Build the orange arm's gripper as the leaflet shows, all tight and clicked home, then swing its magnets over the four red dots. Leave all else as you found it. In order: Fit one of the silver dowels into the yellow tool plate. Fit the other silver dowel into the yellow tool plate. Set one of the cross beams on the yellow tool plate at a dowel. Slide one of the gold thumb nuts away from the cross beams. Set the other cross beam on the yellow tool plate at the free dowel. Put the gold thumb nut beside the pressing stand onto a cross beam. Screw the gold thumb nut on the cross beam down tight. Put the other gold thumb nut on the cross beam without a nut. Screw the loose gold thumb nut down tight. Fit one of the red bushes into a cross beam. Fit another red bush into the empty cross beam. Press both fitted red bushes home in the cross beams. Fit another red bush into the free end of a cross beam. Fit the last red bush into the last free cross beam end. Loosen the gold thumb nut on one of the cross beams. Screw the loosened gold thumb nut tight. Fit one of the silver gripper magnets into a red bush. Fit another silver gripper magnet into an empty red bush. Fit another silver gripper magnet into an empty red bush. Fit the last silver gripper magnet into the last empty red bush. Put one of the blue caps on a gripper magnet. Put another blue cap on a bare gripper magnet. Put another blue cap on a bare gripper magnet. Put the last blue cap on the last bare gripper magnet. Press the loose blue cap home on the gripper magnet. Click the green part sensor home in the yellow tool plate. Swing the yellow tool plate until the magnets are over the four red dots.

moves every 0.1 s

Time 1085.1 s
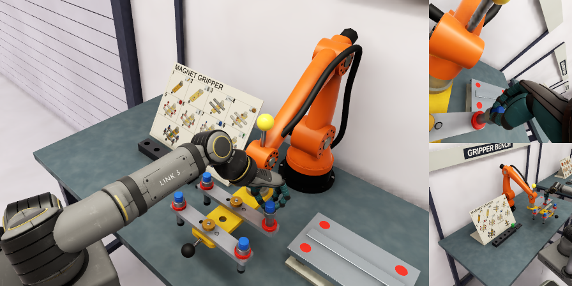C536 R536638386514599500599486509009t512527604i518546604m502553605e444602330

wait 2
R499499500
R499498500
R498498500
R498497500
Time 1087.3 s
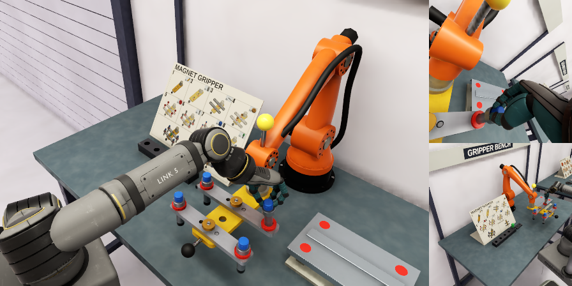C536 R534636386513599501599487509010t512527604i518545604m504553604e443601330

R506502501499500504500
R507502501499500504500
R507502501499500505500
R506504500500500504500
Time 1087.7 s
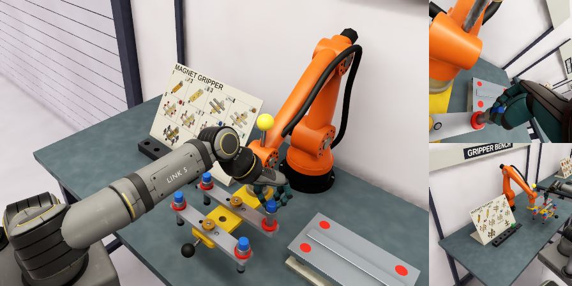C536 R537637386508600500599492509010t513527604i518545604m504553604e446602332

R503506500500500504500
R501508501500500504500
R501508500
R501508500500500503500
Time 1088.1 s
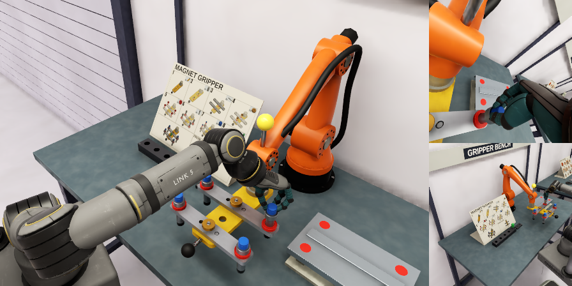C536 R537640386504600500600496509010t513527604i518545604m504553604e448603332

R500507500499500503500
R500508501499500503500
R500508501
R501509501500500502500
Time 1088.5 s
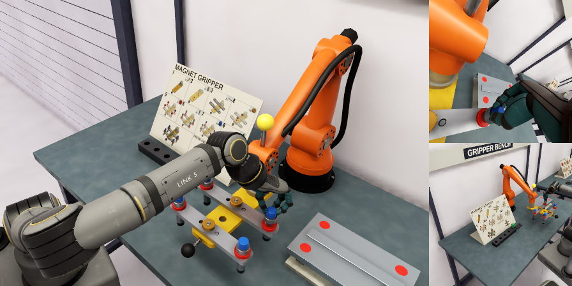C536 R537643386501600499600499509010t513527604i518545604m504553604e449603333

R501509500
R501508501
R500506501
R500504501
